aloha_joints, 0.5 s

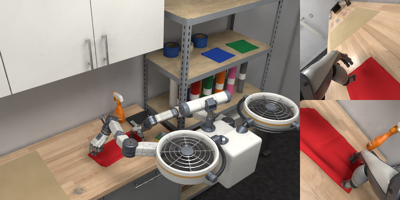R joints 90 -12 -92 71 55 -74 71, 465 194 926, 1 0 -100, 95 30 1, 73, tips 15 3 125, 24 91 126, 7 91 125, -10 40 66, -22 39 59. L joints 111 64 -111 78 64 -98 103, 461 482 981, 1 0 -100, 3 -100 1, 31, tips 15 -24 124, 24 -70 125, 6 -70 125, -10 -40 66, -21 -39 60. Torso joints 531. Camera -921 1076 2326, 68 -48 -55, -58 -81 0
[1.941, 1.108, -1.944, 1.369, 1.113, -1.715, 1.790, 0.33, 0.015, -0.024, 0.124, 0.024, -0.070, 0.125, 0.006, -0.070, 0.125, -0.010, -0.040, 0.066, -0.021, -0.039, 0.060, 1.564, -0.214, -1.604, 1.243, 0.962, -1.295, 1.246, 0.76, 0.015, 0.003, 0.125, 0.024, 0.091, 0.126, 0.007, 0.091, 0.125, -0.010, 0.040, 0.066, -0.022, 0.039, 0.059, 0.531]

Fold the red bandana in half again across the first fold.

[1.940, 1.107, -1.945, 1.367, 1.113, -1.714, 1.789, 0.33, 0.015, -0.024, 0.124, 0.024, -0.070, 0.125, 0.006, -0.070, 0.125, -0.010, -0.040, 0.066, -0.021, -0.039, 0.059, 1.555, -0.217, -1.609, 1.236, 0.955, -1.287, 1.246, 0.80, 0.015, -0.003, 0.124, 0.023, 0.097, 0.126, 0.007, 0.098, 0.125, -0.010, 0.040, 0.066, -0.021, 0.039, 0.059, 0.531]
